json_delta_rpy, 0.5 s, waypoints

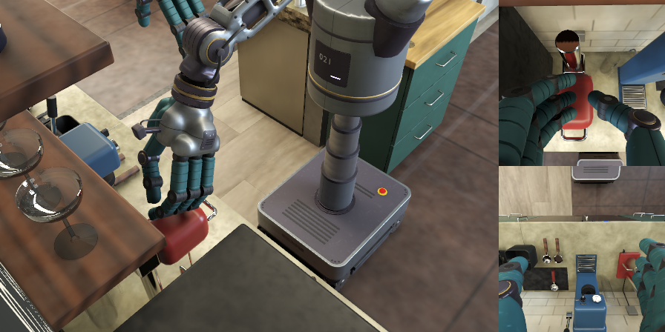R 700 -154 1493, 0 0 -100, 0 100 0, 202, tips 0 -119 232, 37 116 235, 0 116 235, -37 116 235. L 1026 198 1392, 50 1 -87, -1 -100 -1, 21, tips 0 26 232, 37 -23 235, 0 -23 235, -37 -23 234. Camera 1332 799 2194, -46 -49 -74, -70 71 -3

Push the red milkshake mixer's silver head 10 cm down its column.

{"right": {"position": {"x": 0.4, "y": 0.1, "z": -0.1}}, "left": {"position": {"x": -0.3, "y": -0.3, "z": -47.5}, "rotation": {"roll": -0.2, "pitch": -0.1, "yaw": 0.1}, "thumb": {"thumb_x": 0.0, "thumb_y": -0.1, "thumb_z": 0.1}, "index": {"index_x": 0.0, "index_y": -0.1, "index_z": 0.2}, "middle": {"middle_x": 0.0, "middle_y": -0.2, "middle_z": 0.2}, "ring": {"ring_x": 0.0, "ring_y": -2.0, "ring_z": 1.0}}}
